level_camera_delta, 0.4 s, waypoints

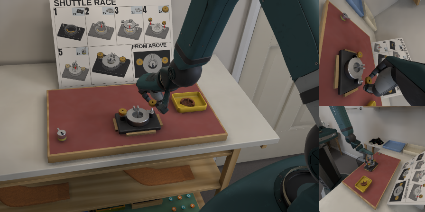R 36 591 772, 19 93 33, -80 -5 60, 10, tips 15 29 124, 15 63 125, 6 44 67. Base. Camera 689, 6 62 79, 100 -9 0

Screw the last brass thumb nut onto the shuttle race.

R500507498500500500490t501505499i501495499m500500501 B500500500
